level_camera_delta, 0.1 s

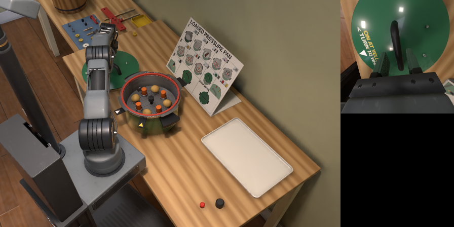R -330 1153 1334, -16 98 13, 62 0 79, 42. Base. Camera 1254, 0 77 64, 100 0 0

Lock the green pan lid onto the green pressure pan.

R501517500500501500500 B500500500
